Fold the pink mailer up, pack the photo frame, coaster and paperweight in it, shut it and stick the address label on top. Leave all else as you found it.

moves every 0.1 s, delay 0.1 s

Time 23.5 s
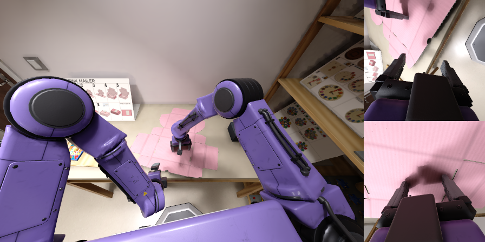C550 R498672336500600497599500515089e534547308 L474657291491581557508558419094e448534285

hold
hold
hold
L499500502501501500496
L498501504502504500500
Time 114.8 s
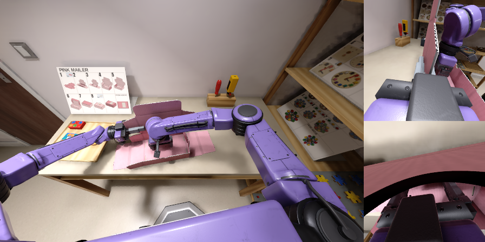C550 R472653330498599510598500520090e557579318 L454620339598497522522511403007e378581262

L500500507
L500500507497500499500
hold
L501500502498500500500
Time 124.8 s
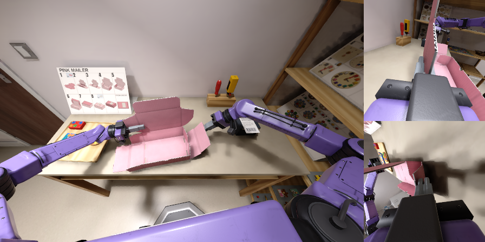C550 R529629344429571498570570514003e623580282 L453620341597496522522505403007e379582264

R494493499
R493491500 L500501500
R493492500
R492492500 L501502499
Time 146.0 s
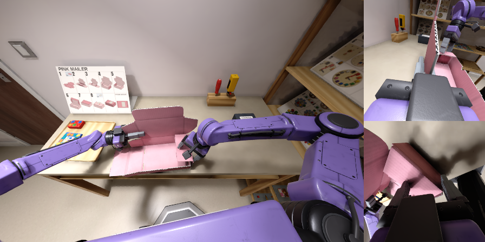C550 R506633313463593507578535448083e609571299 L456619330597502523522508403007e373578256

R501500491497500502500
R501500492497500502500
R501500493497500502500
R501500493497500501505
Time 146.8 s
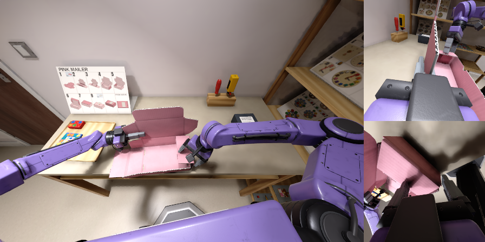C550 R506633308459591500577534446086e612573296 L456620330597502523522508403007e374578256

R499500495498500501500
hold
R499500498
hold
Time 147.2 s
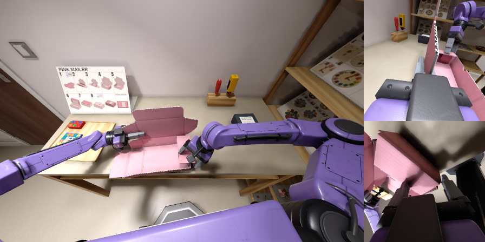C550 R506633306458591499577534446086e613573296 L456620330597502523522508403007e374578256

R500500500
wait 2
R500500500500500501500
R499500500499500502500
R499501500499501503500
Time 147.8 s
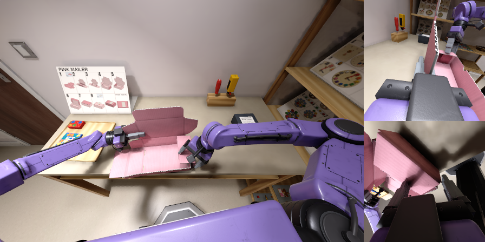C550 R506633306458591499576535446087e613573295 L456620330597502523522508403007e374578256

R499501500499501504503
R499501500499501504500
R499500500499500505496
R499500500499500505500
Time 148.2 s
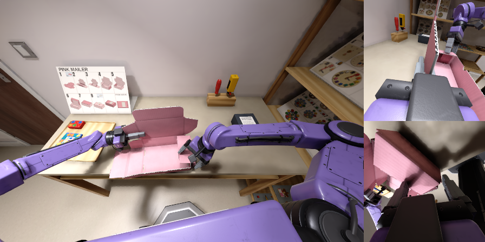C550 R506633306453588498574538444088e615574293 L456620330597502523522508403007e373578256

R499500500499501505500
R499500500499501505500
R499501500499501505500
R499501500499501506500
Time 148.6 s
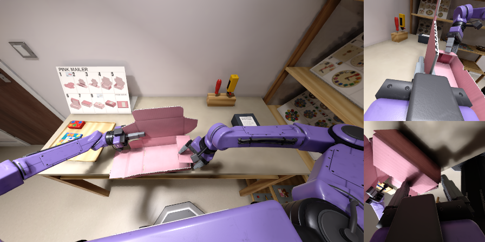C550 R506633306448585497571542443085e617575290 L456620330597502523523508403007e373578256

R499501500499501506503
R499501500499501506500
R499501500498501506494
R499501499498501506500
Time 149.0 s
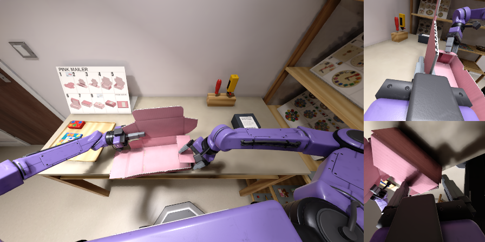C550 R506633306442581497567546442087e620577287 L456620330597502523523508403007e373578256

R499500499499501506500
R499501499499501506500
R498501499499501506500
R496502498498502506500
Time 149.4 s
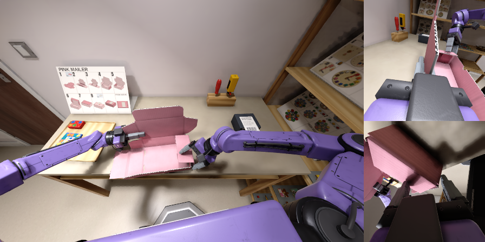C550 R506633305435576496563550441083e622577284 L456620330597502523523508403007e373578256

R495502498499502505503
R495502498499502504500
R495502499499501503496
R495502500
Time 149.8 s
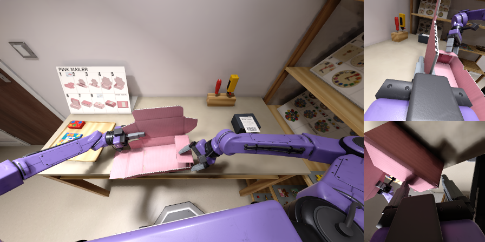C550 R505633305431572497558553438086e622578283 L456620330597502523523508403007e373578256

R495502502
R496502503
R496502505
R495502505
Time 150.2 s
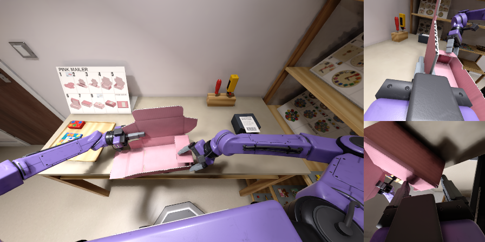C550 R503634305430572496558553438083e621579285 L456620330597502523523508403007e373578256

R495502506501500500500 L500502500
hold
hold
R498501502
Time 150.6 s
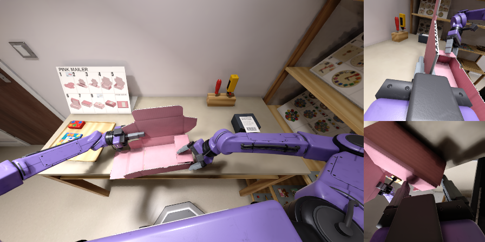C550 R503634306431572496558552438083e620579286 L456620330597502523523508403007e373578256

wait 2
L501502499
hold
L501502498
L501502497
L502502497
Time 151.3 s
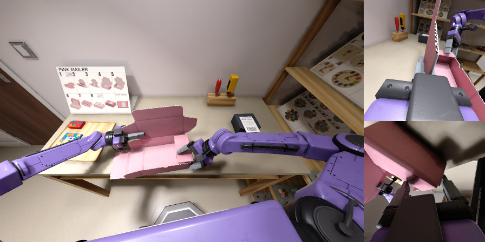C550 R502634306431572496558552438083e620579286 L456620330597502523523508403007e373578255

L502502496
L502502496
L502501496
L501502497
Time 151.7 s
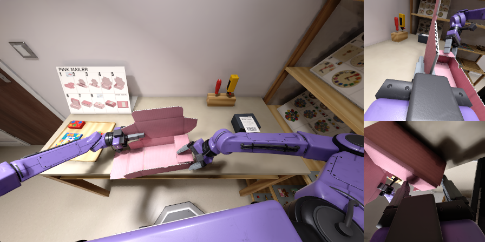C550 R503634306431572496558552438083e620579286 L456620329597502523523508403007e373578254

R498501502500500501503 L501502497
R498501502500500500500e499504501 L501502497
R499501501499500499491 L501502497
R500501501499499497500
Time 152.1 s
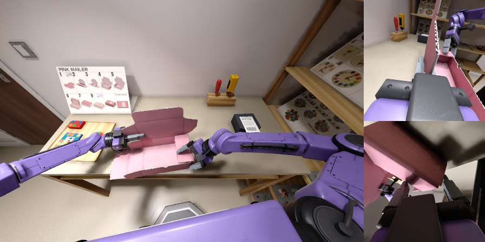C550 R502634306431572496558552438086e620579286 L456620328597502523523509403007e372578253

R499500501498499496493 L501502497
R499501501497499495500
R500502500497500495496
R500503500497500495500
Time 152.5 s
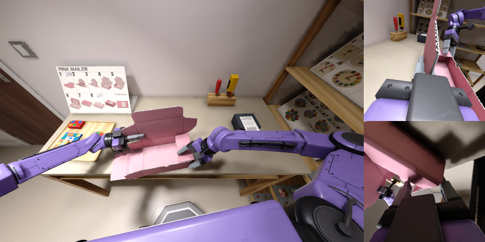C550 R502635306435576493562547437070e618578289 L456620327597503523523508403007e372578253

R500503500497500495496
R500502500497499495500
R499502499498498495497
R499502498498498494500
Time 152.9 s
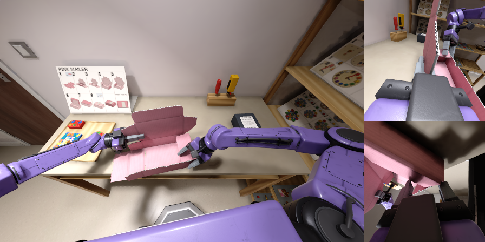C550 R502635306440580490565540436063e616578292 L456620327597503523523508403007e372578253

R499503498497499494497
R499503498497499494500
R500504498497498494497
R500505497497498494500
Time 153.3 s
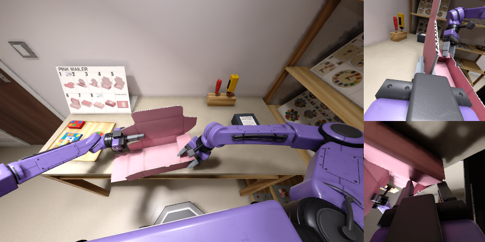C550 R502636306446583486569534436059e613576296 L456620327597503523523508403007e372578253

R500506497497498494497
R500507496497499494500
R500508496497498493496
R500508495496498493506
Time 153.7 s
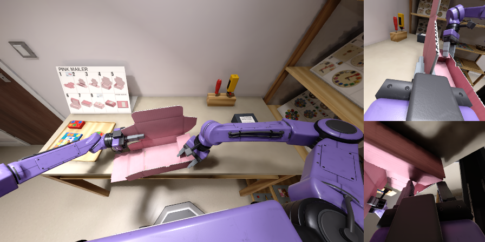C550 R502636306451586485571529436059e610575298 L456620327597503523523508403007e372578253

R499508495496498493500
R499509495496498494500
R500510495496498494504e488504509
R500510495495498494500
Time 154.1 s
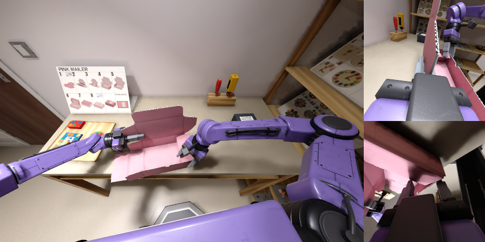C550 R501636306456588484573525436058e608574301 L456620327597503523523508403007e372578253

R500511494495498494500
hold
hold
R501511495
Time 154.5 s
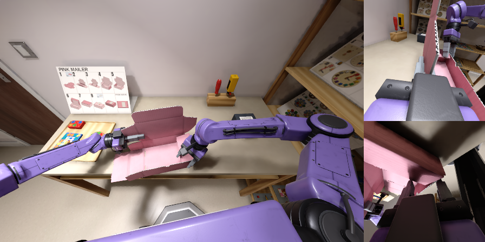C550 R501636306459590483574522436057e607574302 L456620327597503523523508403007e372578253

hold
hold
hold
hold
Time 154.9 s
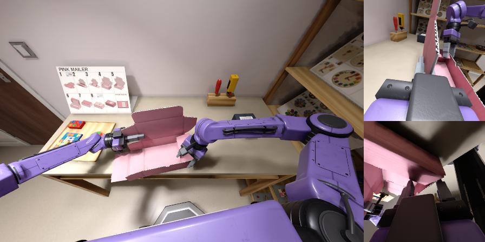C550 R501636306459590483574522436057e607574302 L456620327597502523523508403007e372578253

hold
hold
hold
hold
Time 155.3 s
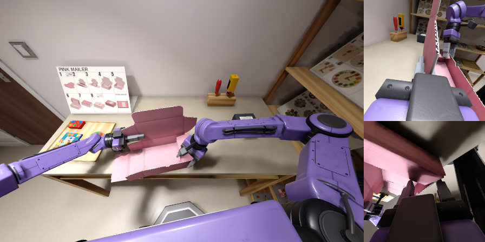C550 R501636306459590483574521436057e607574302 L457620327597502523523508403007e372578253

R501509496497499497507
R500507498498499498500
R500505499
R500504500498499499509
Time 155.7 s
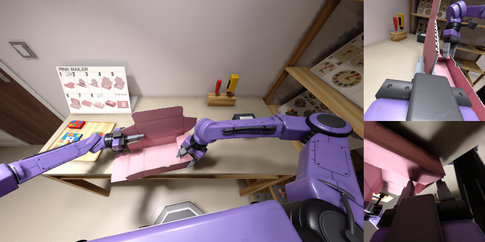C550 R501636306460590483574521437057e606574302 L456620327597502523523508403007e372578253

R500503501499500499500
R500502501500500500514
R500501502501500500500
R501499501501499500487
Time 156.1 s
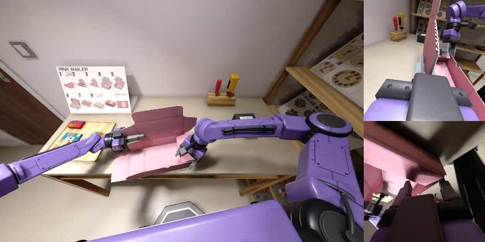C550 R501636306459590483574521437071e606574302 L456620327597502523523508403007e372578253

R502498501
R504498500501499499491
R504499499501499499500
R505499498501498499503
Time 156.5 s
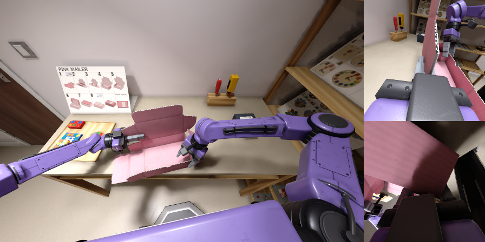C550 R502636306460590483575522438059e607573301 L456620327597502523523508403007e372578253

R504500498501498499500
R504500498501497499505 L500501500
R504501498501497499500
R504501499501496499505
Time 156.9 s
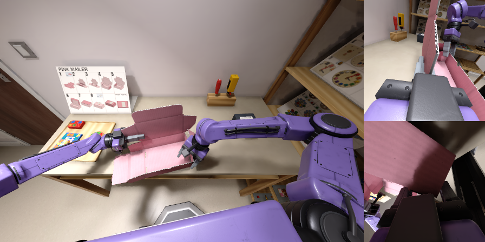C550 R504636305462591483578522441067e608573300 L456620327597502523523507403007e372578253

R504501499501496499500
R503501499501496499505
R503502498501496499500
R504502498501495499505
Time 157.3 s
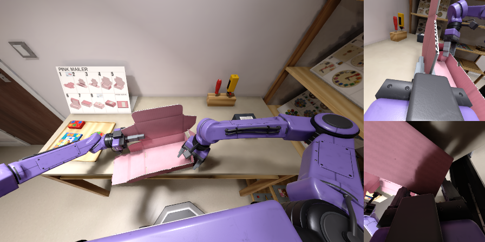C550 R505636304464592483581521445077e608573300 L456620327597502523523507403007e372578253

R504502499502495498500
R504502501502495498500
R504501502502493499500
R505501502502490499504
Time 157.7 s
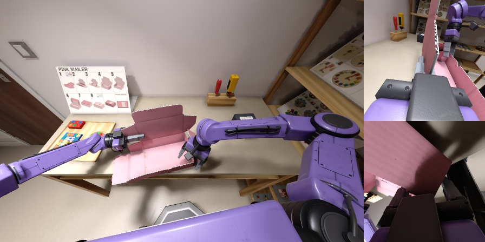C550 R507637304467593482585521451082e608573300 L457620327597502523523507403007e372578253

R505501502503488499500e500503501
R505501503503488498503
R505501503503488499500
R504501503503488499500
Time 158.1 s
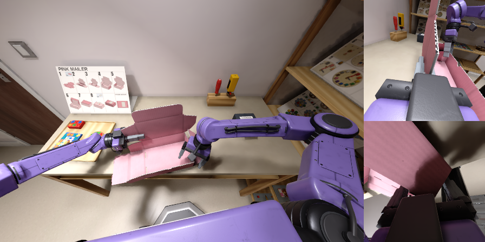C550 R509637305471594481592521466089e608573301 L457620327597502523523507403007e372578253

R504501503503487499500
R503500504503487499500
R502500505504488499500
R502500506504488499503
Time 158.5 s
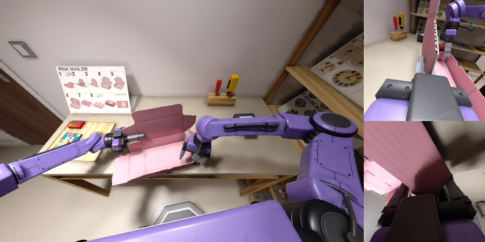C550 R510637306475595480596521482089e607572301 L456620327597502523523507403007e372578253

R501500506504488499500e497503504
R501500505503488500496
R501501504503488500500
R501501504503488500492
